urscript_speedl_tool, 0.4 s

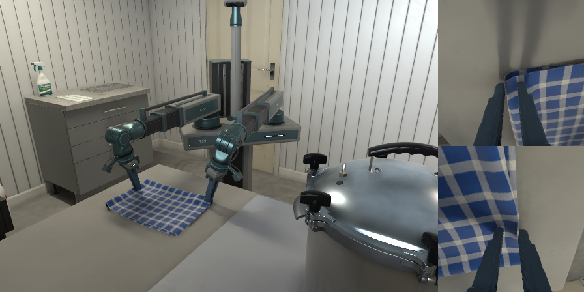R -330 571 1089, 11 95 29, -71 -13 69, 20. L -41 570 991, -27 95 17, -55 0 -83, 16. Camera 597, 0 35 94, 100 1 0

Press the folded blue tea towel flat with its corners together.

speedl(in_tool([0.001, -0.022, -0.037, -0.55, 0.02, 0.07]), a=5) # right
rq_move(192) # right
speedl(in_tool([-0.001, 0.013, -0.038, 0.00, -0.37, 0.00]), a=5) # left
rq_move(204) # left
